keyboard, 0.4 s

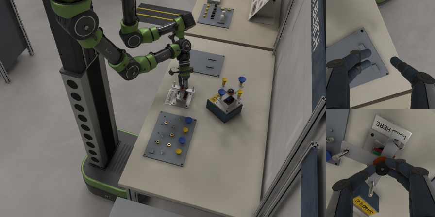R 123 1256 1229, 1 100 1, -22 -1 97, 18, tips 0 -17 145, 12 17 146, -12 20 147. L 99 1254 1576, 0 100 0, -67 0 75, 36, tips 0 27 145, 12 -26 147, -12 -26 146. Base. Camera 1374, 1 76 65, 100 -1 0

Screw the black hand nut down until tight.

R> a1 f1 w1 e13 z2 thumb 0 -12 4 index 0 11 3 middle 0 13 3 L> x1
